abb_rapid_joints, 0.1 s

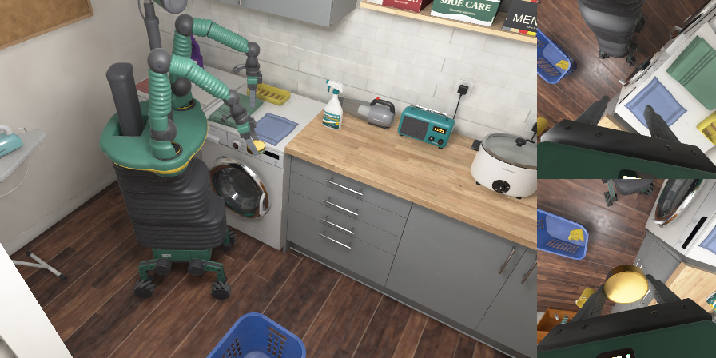R joints -35 0 -26 131 -9 28 17, 447 -150 1093, 38 -1 -93, 0 100 -1, 81. L joints -30 6 -28 110 4 64 1, 422 170 1138, 0 -1 -100, 1 100 -1, 76. Torso joints 701. Base. Camera 518 -1647 2205, -1 75 -66, 100 2 1
T_ROB_R: MoveAbsJ [-35.0,-0.5,-25.6,131.1,-8.8,27.7,16.6], vmax, fine, tool0;
T_ROB_R: g_MoveTo 81.1;
T_ROB_L: MoveAbsJ [-30.0,6.4,-27.5,110.4,3.7,63.7,0.6], vmax, fine, tool0;
T_ROB_L: g_MoveTo 76.0;
Set_torso [700.5];
Set_base [0.0,0.0,0.0];

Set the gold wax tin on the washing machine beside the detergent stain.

T_ROB_R: MoveAbsJ [-34.9,-0.6,-25.7,131.3,-8.6,27.6,16.1], vmax, fine, tool0;
T_ROB_R: g_MoveTo 71.1;
T_ROB_L: MoveAbsJ [-30.2,6.5,-27.4,110.4,3.5,63.7,0.9], vmax, fine, tool0;
Set_base [-23.9,10.0,6.2];
